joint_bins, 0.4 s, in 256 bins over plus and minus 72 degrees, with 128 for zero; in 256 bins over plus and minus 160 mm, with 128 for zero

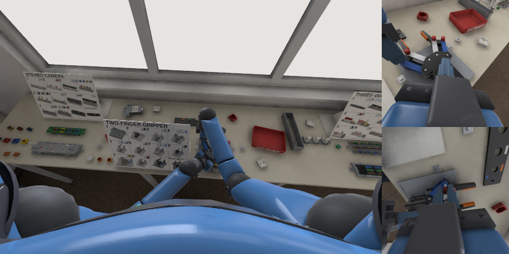R joints -20 15 83 0 -99 -65, 503 -62 89, 0 0 -100, 100 -9 0, 14. L joints -43 -10 94 16 -26 -18, 409 -126 91, 54 -67 -51, -77 -63 0, 0. Torso joints 776. Base. Camera 95 2 886, 52 1 -86, 2 -100 0

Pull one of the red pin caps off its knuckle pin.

134 131 127 128 126 168 24 128 128 128 128 128 128 0 128 128 128 128
